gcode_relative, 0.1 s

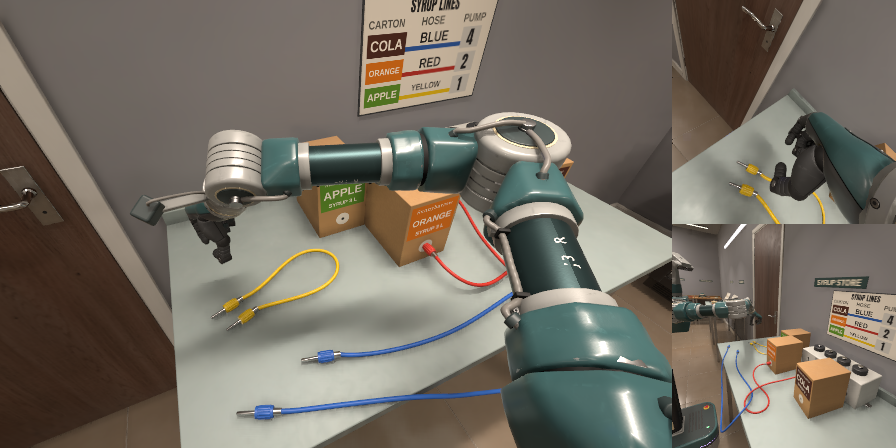R 564 -2 1024, -3 8 -100, 95 31 0, 17, tips 17 24 106, 17 69 107, 7 44 75, -10 40 66, -22 39 59. Base. Head -24 40. Camera 131 -38 1410, 69 -31 -65, -41 -91 0

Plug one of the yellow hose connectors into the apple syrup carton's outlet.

G91 G1 X0.5 Y0.4 Z-21.6 A0.0 B0.0 C0.0 S17.5
